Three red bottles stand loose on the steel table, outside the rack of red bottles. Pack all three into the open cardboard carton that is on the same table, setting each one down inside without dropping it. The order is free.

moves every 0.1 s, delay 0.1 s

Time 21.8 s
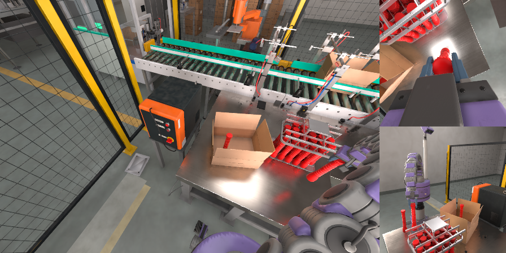C550 R686669335524594523571499429039e628578290

hold
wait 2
R495486503
R489473507500501500500
R481461511
R475457515500501500500
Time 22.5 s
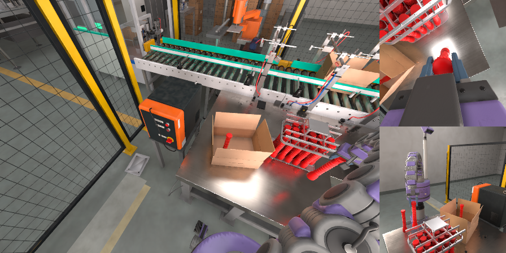C550 R682662337524594523570499429039e623571291

R469457519500502500500
R463460523
R459466526500501500500
R457470528500502500500
R455476530500502501500
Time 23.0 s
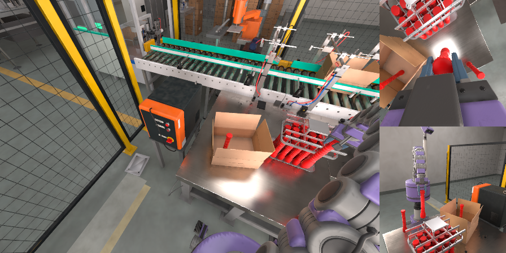C550 R664642348525594522568499427039e607556296

R454483530500502501500
R452488530500502500500
R451490529500502500500
R451492530500502501500
R452494531500502501500
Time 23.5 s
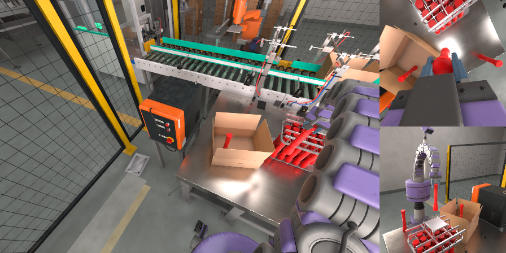C550 R639634364526594521565499424039e588552307

R452497531501502500500
R451500530501502500500
R452504528500502500500
R453510527500502500500
R455518526
